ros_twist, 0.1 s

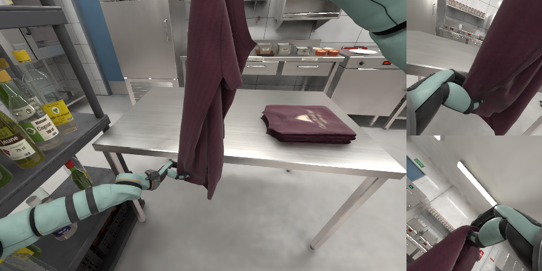R 605 47 600, 89 0 -46, 46 0 89, 0, tips 13 37 102, 17 49 105, 5 48 105. L 580 138 21, 16 -86 -47, -98 -19 0, 0, tips 14 -34 102, 19 -47 104, 3 -47 104. Base. Head 8 25. Camera 196 14 491, 79 13 -60, 14 -99 -3

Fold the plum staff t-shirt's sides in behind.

right_twist: {linear: {x: -0.006, y: -0.011, z: -0.020}, angular: {x: -0.01, y: 0.08, z: 0.00}}
right_gripper: {position: 0.000}
right_thumb: {thumb_x: 0.000, thumb_y: 0.000, thumb_z: 0.000}
right_index: {index_x: 0.000, index_y: 0.000, index_z: 0.000}
right_middle: {middle_x: 0.000, middle_y: 0.000, middle_z: 0.000}
left_twist: {linear: {x: -0.007, y: 0.089, z: -0.004}, angular: {x: 0.00, y: 0.01, z: 0.27}}
left_gripper: {position: 0.000}
left_thumb: {thumb_x: 0.003, thumb_y: -0.014, thumb_z: -0.010}
left_index: {index_x: 0.000, index_y: 0.000, index_z: 0.000}
left_middle: {middle_x: 0.000, middle_y: 0.000, middle_z: 0.000}
cmd_vel: {linear: {x: 0.000, y: 0.000}, angular: {z: 0.00}}
head: {pan: 0.00, tilt: 0.00}
